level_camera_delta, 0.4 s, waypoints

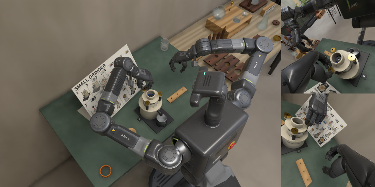R 202 1076 918, 0 100 0, -94 0 33, 26, tips 15 26 124, 24 67 125, 6 67 125, -10 40 66, -22 39 60. L 13 1085 800, -1 100 0, -98 -1 -18, 11, tips 14 -34 124, 24 -60 125, 7 -60 125, -10 -40 66, -21 -39 60. Base. Camera 2078, -1 82 57, 100 1 0

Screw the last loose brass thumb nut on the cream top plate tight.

R500500499500500500501t500500500i500500500m500500500r500500500l501500499 L499503500500497499506t494507501i500497500m500497500l500500500 B500500500
